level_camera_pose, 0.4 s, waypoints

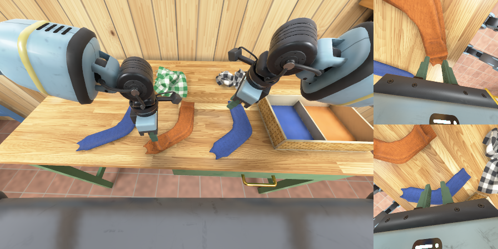R 157 304 307, -17 94 29, 49 -17 85, 24. L -111 371 222, -2 100 -4, 13 -4 -99, 32. Base. Head 0 55. Camera 1248, 0 82 57, 100 0 0
R539576327483594529549483585024 L472593306498600496513496401032 B500500500 E500500

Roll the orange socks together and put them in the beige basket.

R530578321481591537558480579018 L471592305500600499542499409032
